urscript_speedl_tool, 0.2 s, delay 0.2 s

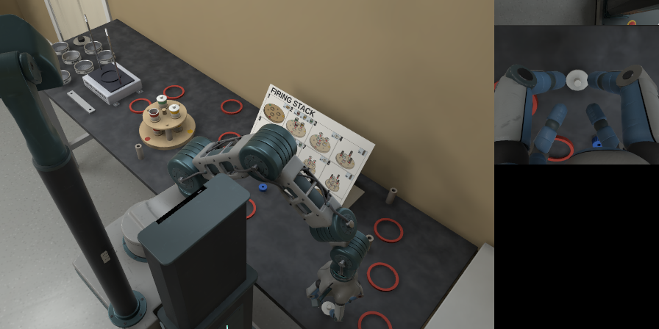R 231 1083 488, 0 100 0, 0 0 100, 46, tips 0 -32 158, 32 0 158, 0 32 157, -32 0 157. Base. Camera 1907, 0 74 67, 100 0 0

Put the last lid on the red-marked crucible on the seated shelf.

speedl(in_tool([0.005, 0.000, 0.078, 0.00, 0.00, 0.00]), a=5)
rq_move(183)
set_thumb([0.000, 0.000, 0.000])
set_index([0.000, 0.000, 0.000])
set_middle([0.000, 0.000, 0.000])
set_ring([0.000, 0.000, 0.000])
set_base([0.000, 0.000, 0.00])
